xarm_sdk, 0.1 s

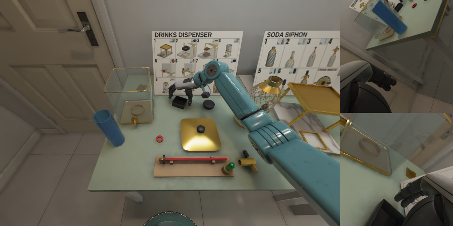R 653 -50 792, 4 10 -99, 44 89 11, 87, tips 15 -4 124, 21 98 126, 4 97 125. L 193 502 834, 11 6 -99, -85 51 -7, 96, tips 15 12 123, 21 -106 124, 4 -106 125. Base. Head 0 50. Camera 202 0 1227, 64 0 -77, 0 -100 0
right.set_servo_cartesian([652.8, -50.2, 792.5, 174.0, -0.1, 153.6])
right.set_gripper_position(770)
right.move_thumb(15.0, -4.3, 124.4)
right.move_index(21.3, 97.9, 125.7)
right.move_middle(4.1, 97.5, 125.4)
left.set_servo_cartesian([193.0, 502.3, 833.9, -176.2, 6.5, -120.6])
left.set_gripper_position(850)
left.move_thumb(15.1, 11.9, 123.1)
left.move_index(21.2, -105.6, 124.3)
left.move_middle(4.1, -106.2, 125.3)
base.move(0.0, 0.0, 0.0)
head.move(0.0, 50.1)

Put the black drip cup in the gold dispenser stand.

right.set_servo_cartesian([653.1, -49.7, 783.9, 173.9, -0.1, 153.6])
right.set_gripper_position(769)
right.move_thumb(15.2, -4.7, 124.8)
right.move_index(21.2, 98.1, 125.6)
left.set_servo_cartesian([192.8, 502.4, 834.0, -176.2, 6.5, -120.6])
base.move(0.0, -0.3, 0.0)
